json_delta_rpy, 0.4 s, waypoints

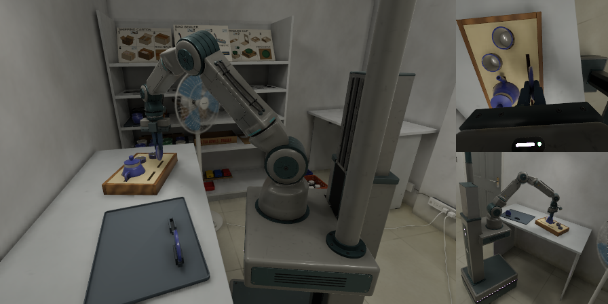R 548 -271 910, 0 1 -100, -100 -6 0, 7. Base. Camera 164 628 1244, 9 -93 -36, -100 -9 -1

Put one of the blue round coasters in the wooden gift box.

{"arm": {"position": {"x": 8.0, "y": -15.6, "z": -17.0}, "rotation": {"roll": -0.1, "pitch": -0.3, "yaw": -0.5}, "grip": 0.00}, "base": {"forward": 0.2, "left": 0.0, "turn_left": 0.0}}
